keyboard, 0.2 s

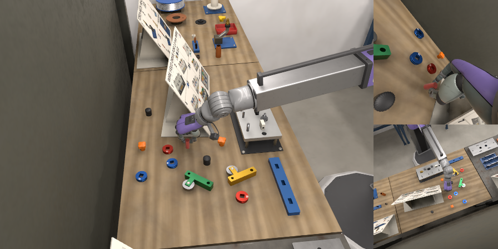R -33 789 796, 2 97 26, -100 0 7, 0, tips 15 35 122, 16 61 122, 7 32 73, -8 29 66, -17 31 58. Base. Camera 834, -3 67 75, 100 5 0

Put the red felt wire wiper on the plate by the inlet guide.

> d4 r6 s1
